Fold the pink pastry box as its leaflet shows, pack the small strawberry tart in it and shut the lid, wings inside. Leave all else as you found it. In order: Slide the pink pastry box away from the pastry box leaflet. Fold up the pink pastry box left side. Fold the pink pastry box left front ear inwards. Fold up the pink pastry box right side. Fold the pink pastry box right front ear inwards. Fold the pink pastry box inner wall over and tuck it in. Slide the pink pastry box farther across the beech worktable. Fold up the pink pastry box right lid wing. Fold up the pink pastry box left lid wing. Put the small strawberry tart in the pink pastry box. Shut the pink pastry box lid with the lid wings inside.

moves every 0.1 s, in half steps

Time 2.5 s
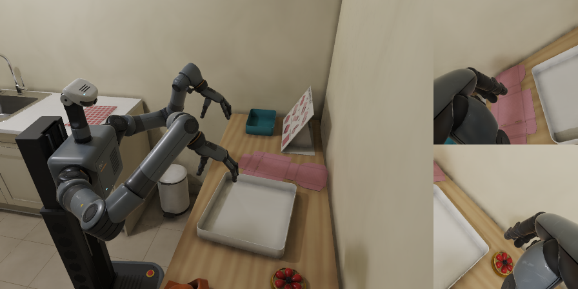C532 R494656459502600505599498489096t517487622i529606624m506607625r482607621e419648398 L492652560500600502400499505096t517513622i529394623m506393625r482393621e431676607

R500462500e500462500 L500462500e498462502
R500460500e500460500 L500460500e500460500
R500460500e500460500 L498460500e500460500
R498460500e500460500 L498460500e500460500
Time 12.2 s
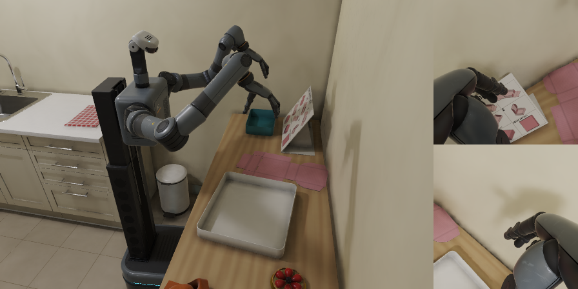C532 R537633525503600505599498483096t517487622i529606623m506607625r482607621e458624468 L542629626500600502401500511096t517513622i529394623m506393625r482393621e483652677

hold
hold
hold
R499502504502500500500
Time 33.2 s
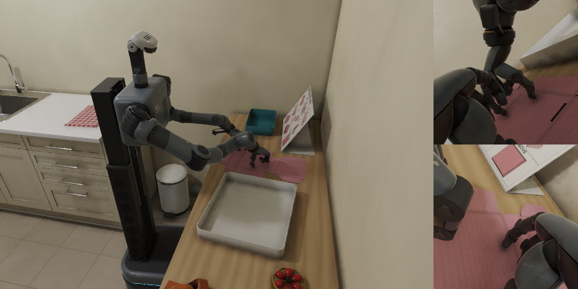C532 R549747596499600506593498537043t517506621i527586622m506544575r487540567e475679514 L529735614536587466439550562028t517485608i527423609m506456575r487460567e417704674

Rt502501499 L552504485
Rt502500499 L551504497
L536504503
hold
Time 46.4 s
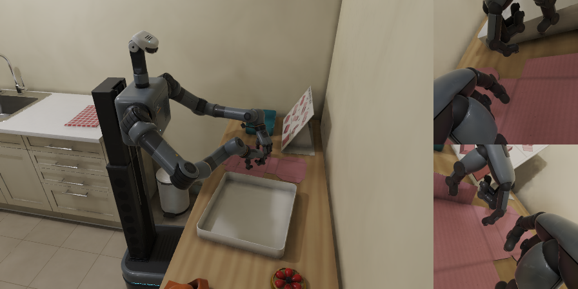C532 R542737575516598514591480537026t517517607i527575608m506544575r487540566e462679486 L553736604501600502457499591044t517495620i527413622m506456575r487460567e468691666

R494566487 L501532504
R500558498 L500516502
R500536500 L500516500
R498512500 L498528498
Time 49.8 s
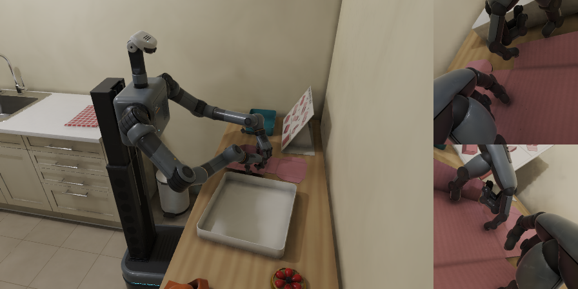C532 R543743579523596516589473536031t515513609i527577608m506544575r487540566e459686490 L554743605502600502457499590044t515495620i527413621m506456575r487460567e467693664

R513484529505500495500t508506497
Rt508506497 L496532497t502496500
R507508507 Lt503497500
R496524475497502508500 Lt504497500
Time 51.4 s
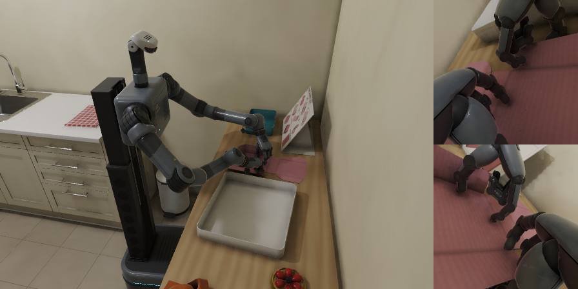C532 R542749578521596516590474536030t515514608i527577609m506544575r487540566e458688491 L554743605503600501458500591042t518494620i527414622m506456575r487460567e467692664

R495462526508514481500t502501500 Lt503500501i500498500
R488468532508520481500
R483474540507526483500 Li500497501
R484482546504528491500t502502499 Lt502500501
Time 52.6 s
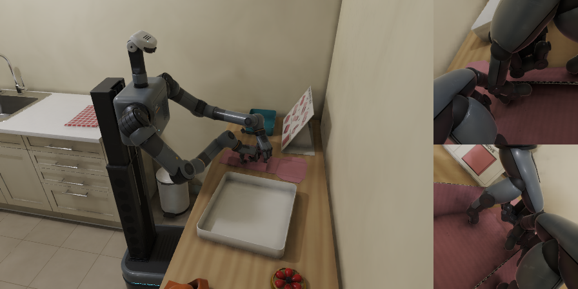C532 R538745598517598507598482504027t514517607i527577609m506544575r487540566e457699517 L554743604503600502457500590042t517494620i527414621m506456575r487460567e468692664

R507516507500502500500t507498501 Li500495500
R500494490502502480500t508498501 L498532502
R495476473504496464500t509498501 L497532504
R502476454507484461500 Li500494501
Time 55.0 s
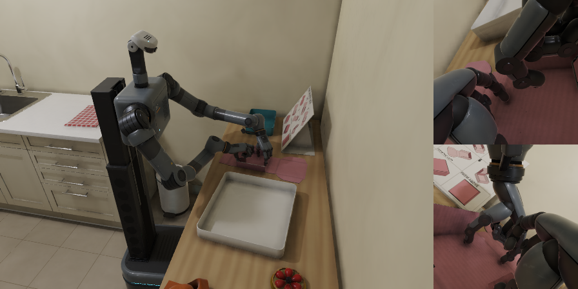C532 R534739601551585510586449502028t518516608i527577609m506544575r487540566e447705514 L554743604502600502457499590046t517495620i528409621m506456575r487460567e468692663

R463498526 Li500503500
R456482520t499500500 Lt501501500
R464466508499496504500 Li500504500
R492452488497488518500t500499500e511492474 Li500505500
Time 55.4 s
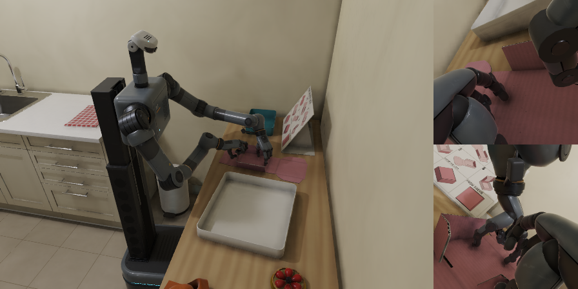C532 R526736604551585511586449502028t517516608i527577609m506544575r487540566e443707514 L554743604502600502457499590046t517496620i528409621m506456575r487460567e468692663

R515452476496484524500
R515470486497488516500 Li499506501
R507492497 Lt501500501i499506501
R504500501500500502500 Li499506501
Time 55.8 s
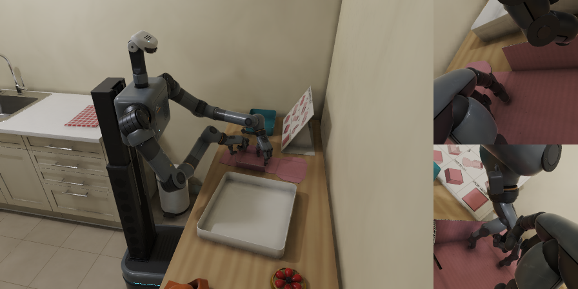C532 R525729601539591513591459511029t517515608i527577609m506544575r487540566e447705510 L554743604502600502457499590047t517497620i528410621m506456575r487460567e468693664

Lt501499501i499507501
R506504501
R499506508500502502500 Li499507500
R477508528499506508500 Lt501499500
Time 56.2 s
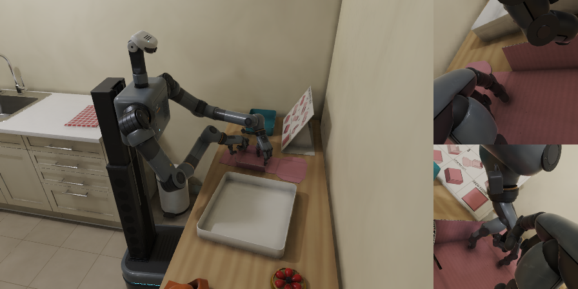C532 R525728602539591513591460510029t517515608i527577609m506544575r487540566e447705511 L554743604502600502457499590045t517496621i527412622m506456575r487460567e468692664

R453510548497510516500 Li499507500
R433512565498514522500
R427518568498516524500e483510580
R438526560496516520500e487504569
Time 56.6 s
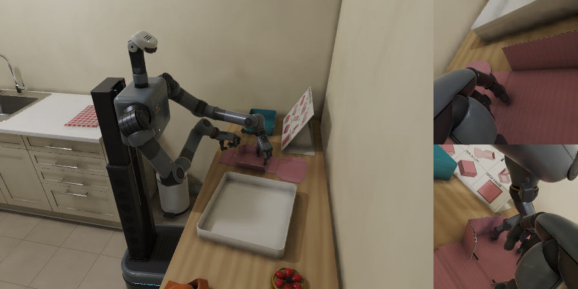C532 R510731614527596509596473502029t517515608i527577609m506544575r487540566e443708525 L554743604502600502457499590044t517495620i527413621m506456575r487460567e468692664

R455538547497512516500e502496547 Lt501499500
R472554530498506512500e508494522
R489562516499502508500e502498509 Lt502499500
R499558508e495502503
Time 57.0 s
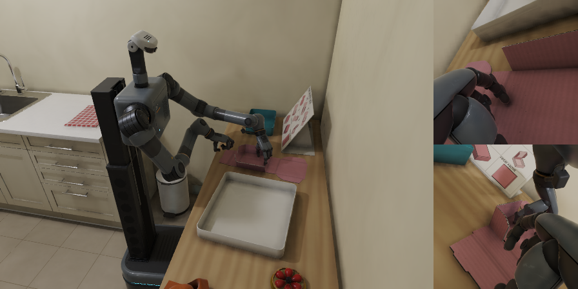C532 R503741620520598505598481496029t517515608i527577609m506544575r487540566e444707531 L554743604502600502457499590044t517495620i527413621m506456575r487460567e468692664

R503544505e494504499
R506524501e498502498
hold
hold
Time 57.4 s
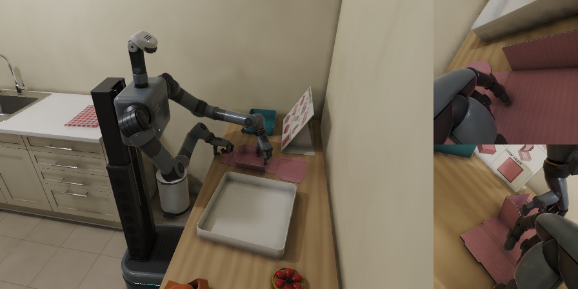C532 R502747621519598505598481497029t517515608i527577609m506544575r487540566e443708531 L554743604502600502457499590044t517495620i527413621m506456575r487460567e468692664

R504502501
hold
R504504501
R504504503500502500500
Lt501498500
hold
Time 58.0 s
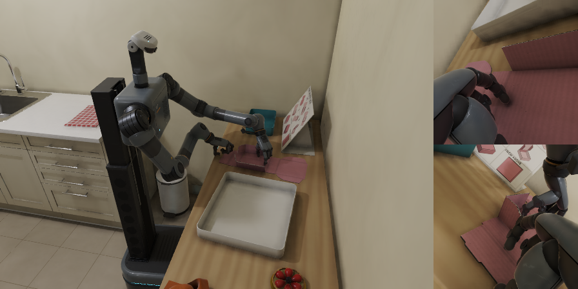C532 R502747621519598505598481496029t517515608i527577609m506544575r487540566e443708532 L554743604502600502457500590044t517495620i527413621m506456575r487460567e468692664

R504502501 Li499507501
hold
R504508499500498500500 Lt502498500
R504522499500496500500
R504532499
R507524497500498502500
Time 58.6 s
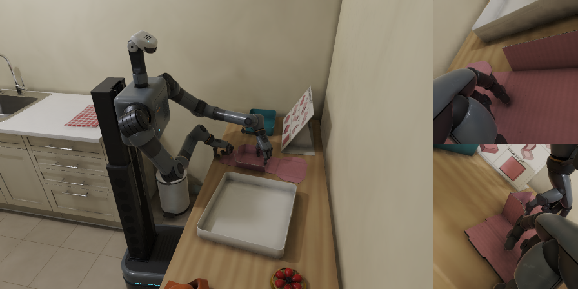C532 R502750621520598506598480497028t517515608i527576609m506544575r487540566e442708531 L554743604502600501457500590044t517495620i527413622m506456575r487460567e467693664

R511512496
R528510489
R541508485
R533508488t499500500 Li500507499
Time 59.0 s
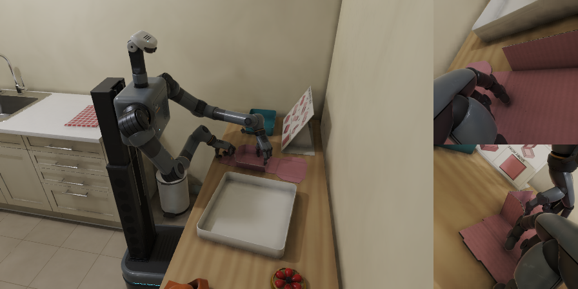C532 R505750620518598506598482498030t518514608i527577609m506544575r487540566e444707530 L554743604503600501457500590044t517495620i527413622m506456575r487460567e467693664

R522506492
R520494493t498503499
R521482494t497504499 Lt503500500i500503500
R523476496t497505499 Lt503501500
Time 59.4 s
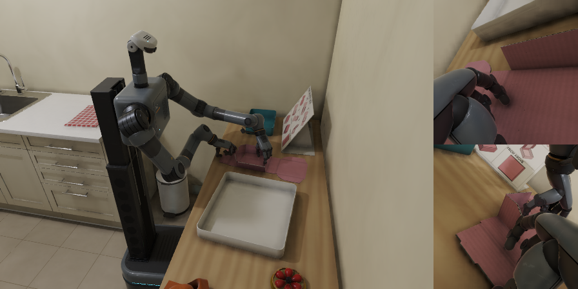C532 R506748619518598506598482498032t519512609i527577609m506544575r487540566e444707530 L554743605503600502457500590040t516493620i527416621m506456575r487460567e468693664

R523478494t497506498 L496532501i500502501
R526480493t497507497e515492495 L495530503i500502501
R530484491t497508497 Lt503502501i500501501
R532488490t497508496 Li500500501
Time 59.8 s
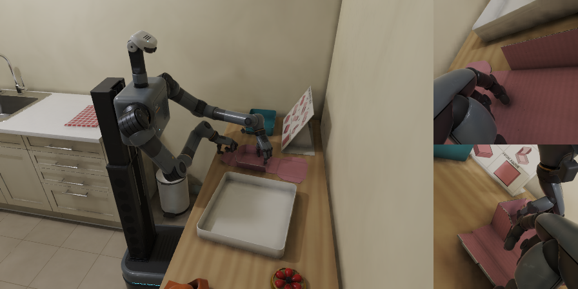C532 R508742619518598506598482498031t517513609i527577609m506544575r487540566e446706530 L554743605503600501457500590040t516493619i527415621m506456575r487460567e468693664

R526494491t498508497 Lt504503501
R507500497 Li500499501
R483506505 Lt504504501
R465520514t501500500 L493532503i500497500
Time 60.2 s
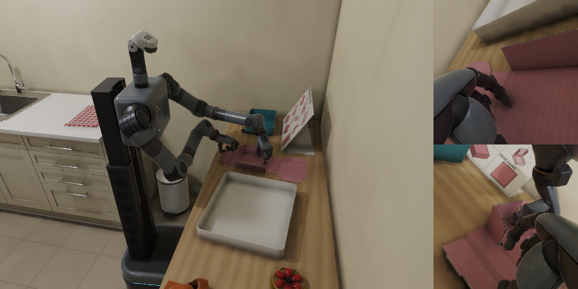C532 R508741619519598506598482498023t516520606i527577609m506544575r487540566e446706530 L554743604503600501458500591041t516494620i527417622m506456575r487460567e468693664

R465536514t501496502 Li500496500
R484550507 Li501495500
R508548499t501497501 Li500494501
R530528491500500498500t501498500e512494492
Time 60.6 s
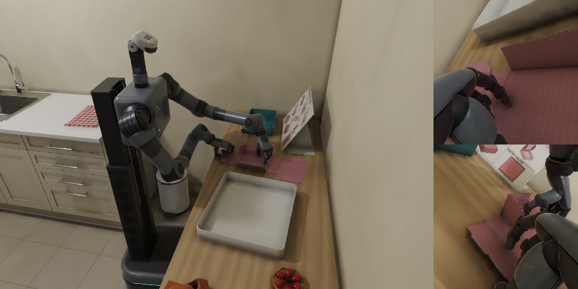C532 R503748620519598506598481498027t517517608i527577609m506544575r487540566e443708531 L554743604503600501458500591041t517494620i527416621m506456575r487460567e468692664

R541500487501500494500 Lt504504502i500493501
R535470488501500492500 Li501493501
R528448493500500488500 Li501492500
R530436493501500482500 Lt504505501
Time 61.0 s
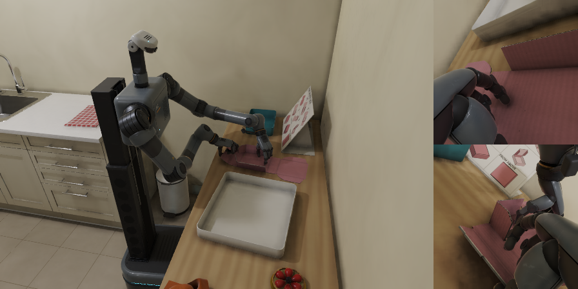C532 R510744618525597506597475498028t518515608i527576609m506544575r487540566e446706528 L554743604503600502458500591041t517493621i527414622m506456575r487460567e468692664

R538436491500500478500
R550444485500500478500 Lt504506500
R558456482502500478500e530484481
R563472479501500484500
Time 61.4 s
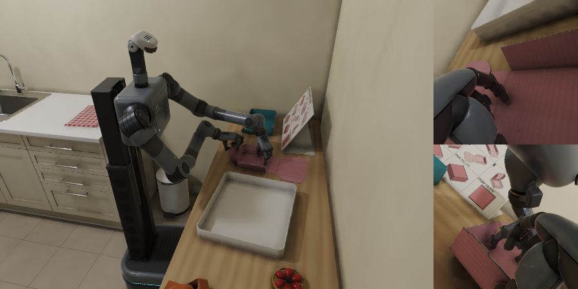C532 R520731615541591507591459498029t518515608i527576609m506544575r487540566e451704525 L554743604503600502458499591043t517493620i528411621m506456575r487460567e468692663

R563484479500500490500t499501500 Lt504506500
R559496478 Li500497500
R548502482 Lt505507501i500498501
R528504491
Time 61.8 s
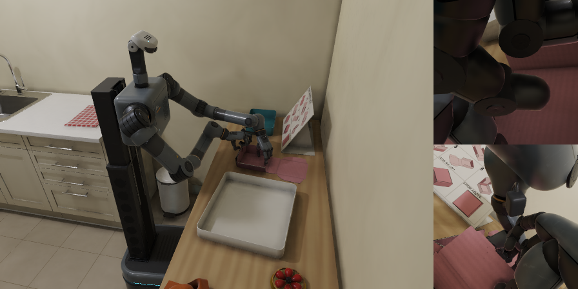C532 R532728611545589507589455498028t518516607i527577609m506544575r487540566e455701523 L554743604503600501458500591044t517494620i527411621m506456575r487460567e468692664

hold
Li500498500
hold
hold
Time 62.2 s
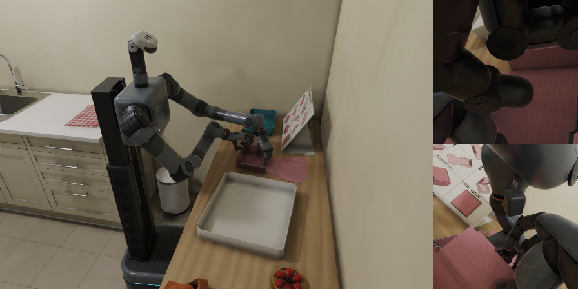C532 R533728610545589507589455498028t518516607i527576609m506544575r487540566e455701523 L554743604503600502458500591045t518495620i527412622m506456575r487460567e468692663

R467502502500496500500t499499501 Li500499500
R430498504500492500500e476514473 L493526505
R404496505500490500500e471518468 L495498507t503505501
R395494509500488500500t499500500e466520474 L498462510500502502500
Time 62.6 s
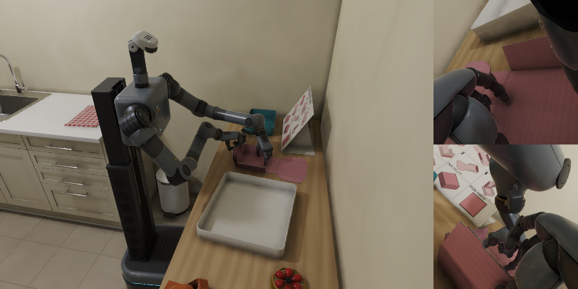C532 R520728611545589509589455502029t517515608i527577609m506544575r487540566e451704518 L554743604501600502458499591048t520498621i528411621m506456575r487460567e468692664

R392498511500488500500e463518479 L506426509498508500500t499500500i500501500
R401502508500490500500t500500499e466514484 L508412512498514500500t497496499i500502500
R422526504500492500500e470512486 L505436515500526500500t497495499
R445548502t501500500e475510489 L504466521500534500500
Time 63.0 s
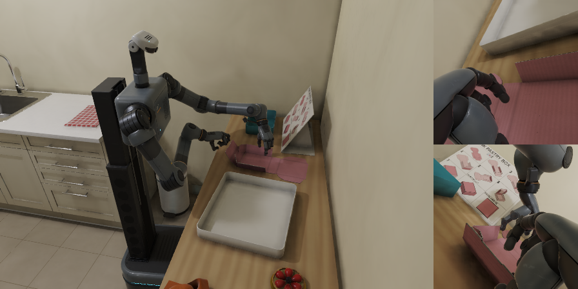C532 R499729613545589513588454508028t516515608i527577609m506544575r487540566e443707514 L555728608502600501468499595046t518496620i527412621m506456575r487460567e471687667

R469558502500498502500t501500500 L506486525500538500500
R485550503 L505492527500538502500
R494530501 L503494529500542502500
R496510499 L503496529500546500500
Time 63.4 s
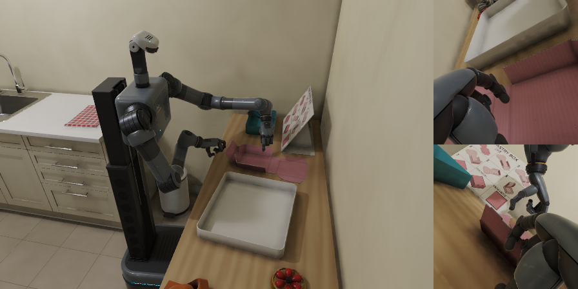C532 R495739613544589513589455509028t517515608i527577609m506544575r487540566e440709513 L556725614502600500497500600044t517495620i527412622m506456575r487460567e477681666

L503498529500548500500
L505500527500544500500
L504500525502536500500
L501500518502528500500
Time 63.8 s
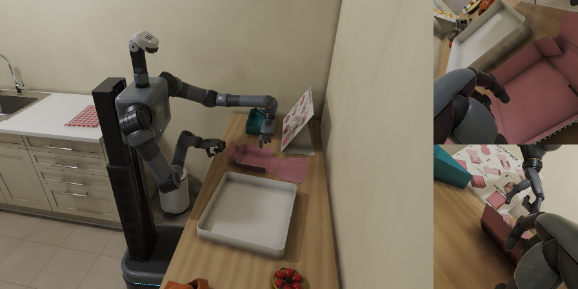C532 R495740613544589513589455509028t517515608i527577609m506544575r487540566e440709513 L557725621502600500529500596044t517495620i527412622m506456575r487460567e484675661

L500500510
L499500504500504500500
hold
hold
L500500500
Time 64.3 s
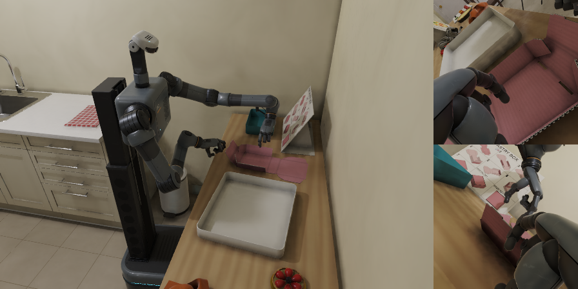C532 R494739613544589513589455509028t517515608i527577609m506544575r487540566e440709513 L557725622502600500535500594044t517495620i527412622m506456575r487460567e485674659

hold
L498498500
R496498499 L494498499
L494498499
hold
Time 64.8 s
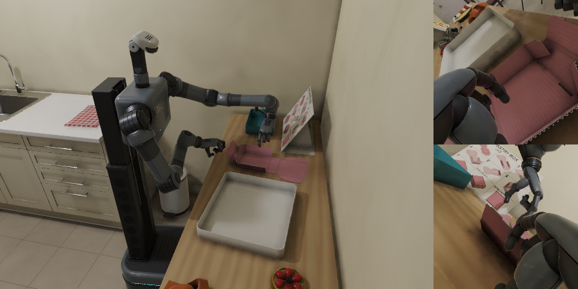C532 R494739613544589513589455509028t517515608i527577609m506544575r487540566e440709513 L556725622502600500535499594044t517495620i527412622m506456575r487460567e484674660

hold
L500500500
Lt500501500i500499500m500500501
Lt499505502i500494502m500498513r500501506
Lt500509503i501489503m500484535r500497528
Lt500515502i501486502m500453546r498468550
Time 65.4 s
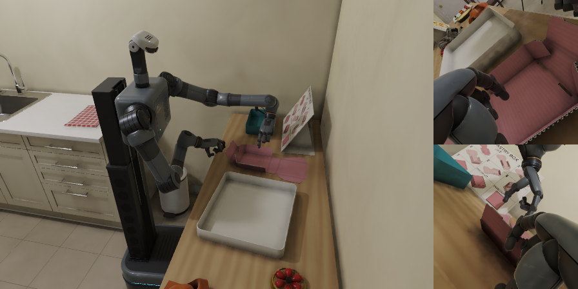C532 R494739613544589513589455509028t517515608i527577609m506544575r487540566e440709513 L556725622502600500535500594060t517502623i528403624m506449602r487460587e484674660

Lt500513500i501489500m500442533r496441545
Lm500455512r495444523
Lm500478500r497464503
Lr499484498
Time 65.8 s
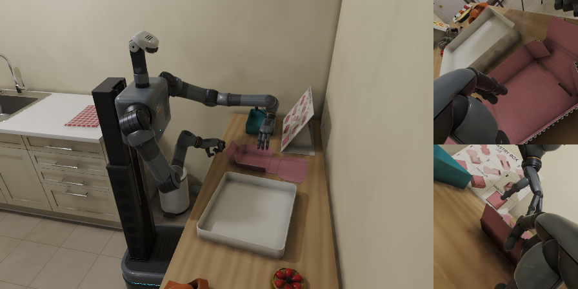C532 R494739613544589513589455509028t517515608i527577609m506544575r487540566e440709513 L556725622502600500535500594096t517513622i529394624m506394625r482398622e484674660

Lm500500499r500495499
L500508500t500495502i499506501m500507500r501507499
L502520502t500489502i499511501m500513500r501512500
L502530502t500489501i499511500m500513500r501511500
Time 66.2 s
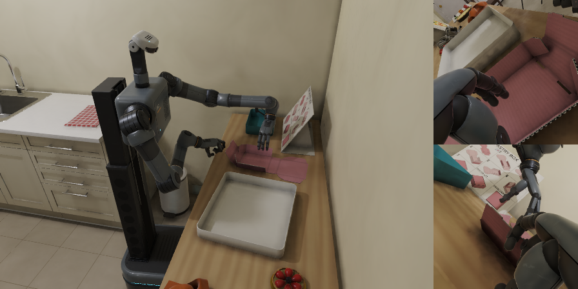C532 R494739613544589513589455509028t517515608i527577609m506544575r487540566e440709513 L556727622502600500535500594086t517506623i528404625m506404624r483404621e484675660

L502532502502500502500t500489500i499511500m500512500r501512500
L502532502t500493500i499512500m500512500r501512500
L500528500i499511500m500505500r500505500
L498528500t500496498i500505500m500505500r500505500
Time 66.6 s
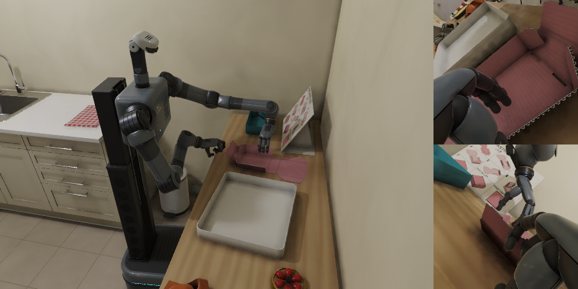C532 R494739613544589513589455509028t517515608i527577609m506544575r487540566e440709513 L556734623501600500535499594064t517497624i527417625m506415624r484416621e485675657

L498528500t500491499i500503500m500503500
L498522498t500495500i500503500
Lt501485499i499510499m500507499
Lt500498500i500501500m500500501
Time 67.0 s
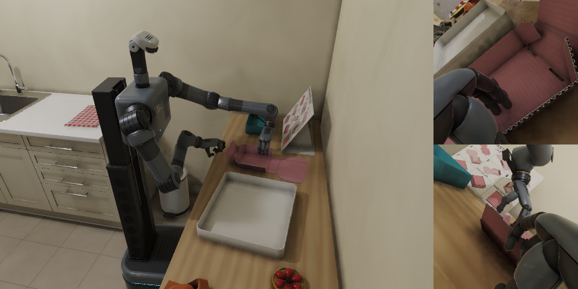C532 R494739613544589513589455509028t517515608i527577609m506544575r487540566e440709513 L556738622501600500535499594046t517485623i526424624m506421624r484419621e485676655

Lt500489500i500503500m500502500
Lt499501500i500499500
Lt500496500i500505500m500505500r500505500
Lt500497500m500505500
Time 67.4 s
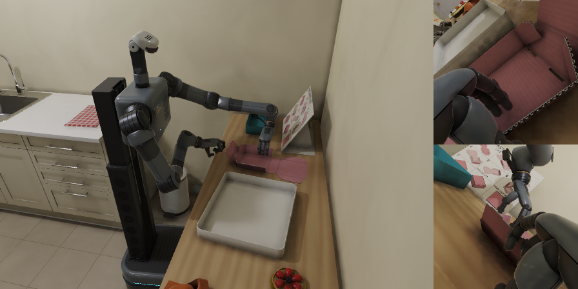C532 R494739613544589513589455509028t517515608i527577609m506544575r487540566e440709513 L556738622501600500535499594041t517482623i526426624m506423624r485421621e485676655

Li500504500m500505500r500505500
Lt500497500i500504500m500505500r500505500
Lt500497500i500504500m500505500r500505500
Lt500497500i500504500m500505500r500505500
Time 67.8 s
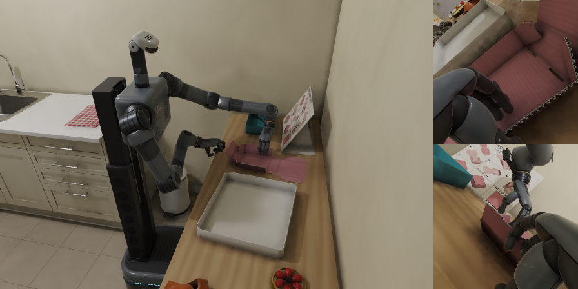C532 R494739613544589513589455509028t517515608i527577609m506544575r487540566e440709513 L556738622501600500535499594031t517478623i526431624m506430624r485427621e485676655

Lt500497500i500504500m500505500r500505500
Lt500497500i500504500m500505500r500505500
Lt500496500i500504500m500505500r500505500
Lt500496500i500504500m500505500r500505500
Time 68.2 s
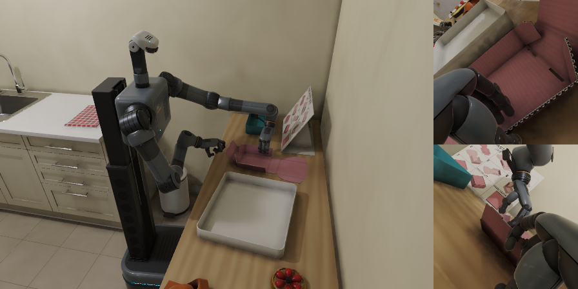C532 R494739613544589513589455509028t517515608i527577609m506544575r487540566e440709513 L556738622501600500535499594022t517474623i525436624m506436624r486434621e485676655

Lt500496500i500504500m500505500r500505500
Lt500496500i500504500m500505500r500505500
Lt500496500i500504500m500505500r500505500
Lt500496500i500505500m500505500r500505500
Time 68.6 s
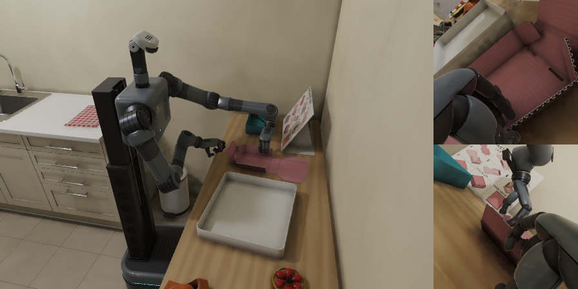C532 R494739613544589513589455509028t517515608i527577609m506544575r487540566e440709513 L556738622501600500535499594013t517470623i525440625m506441625r486439621e485676655

Lt500496500i500505500m500505500r500505500
Lt500496500i500505500m500505500r500505500
Lt500495500i500505500m500504500r500505500
Lt500499500i500501500m500501500r501507500
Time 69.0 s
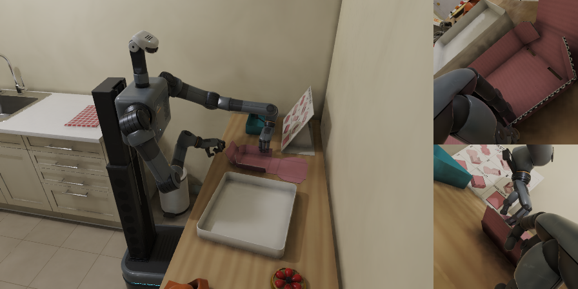C532 R494739613544589513589455509028t517515608i527577609m506544575r487540566e440709513 L556738622501600500535499594004t517466624i524445625m506446625r487445621e485676655

Lt501486495i499507497m500504497
Lt503474488i499513493m500508495
Lt504468484i499517491m500510494r500506497
Lt504471486
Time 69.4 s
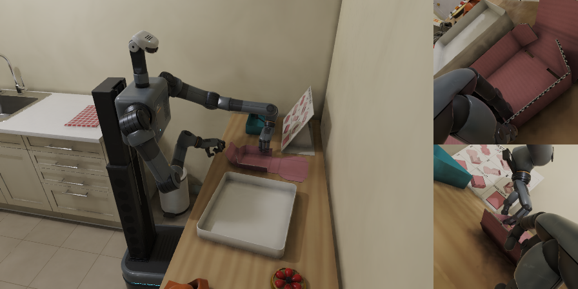C532 R494739613544589513589455509028t517515608i527577609m506544575r487540566e440709513 L556738622501600500535500594000t517462622i524447624m506448624r487450621e485676655

Li499517492m500510495r501506497
hold
Lt504471486
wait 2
R503500496500498500500 L501504496505500497500
